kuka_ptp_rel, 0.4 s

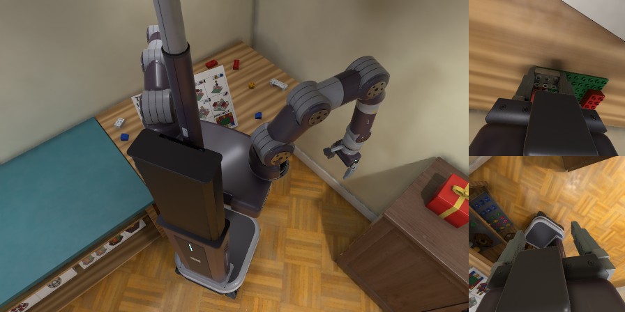R joints 47 33 31 105 1 11 -5, 286 -431 133, 0 0 -100, -67 -74 0, 94. L joints 28 73 11 69 0 26 -145, 470 409 24, 0 0 -100, -90 44 0, 46. Torso joints 783. Base. Camera -451 -278 1148, 51 21 -83, 38 -93 0

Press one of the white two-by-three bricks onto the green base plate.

R: PTP_REL {A1 0.14, A2 0.01, A3 0.06, A4 0.03, A5 0.20, A6 -0.13, A7 -0.33}
L: PTP_REL {A1 -0.09, A2 -0.60, A3 0.03, A4 0.44, A5 -0.31, A6 0.17, A7 0.40}
L: GRIP(61.5)
